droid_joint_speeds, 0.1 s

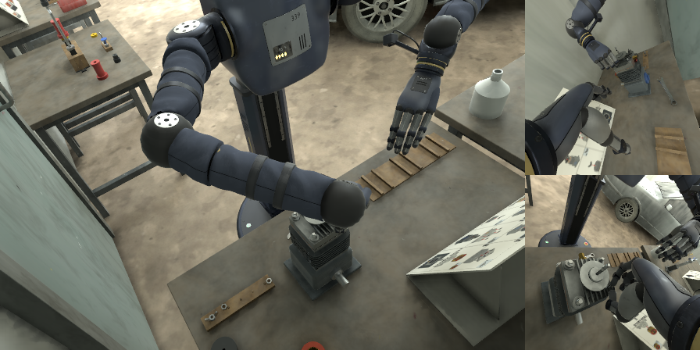R joints 95 35 -106 74 134 -85 -103, 521 -164 204, 1 0 -100, -71 71 -1, 2, tips 16 35 106, 20 58 108, 7 45 70, -10 41 63, -22 40 57. L joints 83 57 -86 126 82 -43 9, 440 76 248, 3 -19 -98, -47 87 -18, 96, tips 15 14 122, 21 -109 123, 4 -109 124, -13 -109 121, -28 -107 100. Torso joints 701. Base. Camera 896 -456 894, -63 25 -74, 52 84 -16

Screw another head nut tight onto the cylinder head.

[-0.01, -0.01, 0.00, -0.03, 0.00, -0.01, -0.01, 1.00, 0.000, 0.000, 0.000, 0.000, 0.000, 0.000, 0.000, 0.000, 0.000, 0.000, 0.000, 0.000, 0.000, 0.000, 0.000, 0.00, -0.01, 0.00, -0.02, 0.01, 0.00, -0.01, 0.00, 0.000, 0.000, 0.000, 0.000, 0.000, 0.000, 0.000, 0.000, 0.000, 0.000, 0.000, 0.000, 0.000, 0.000, 0.000, 0.000, 0.000, 0.000, 0.00]
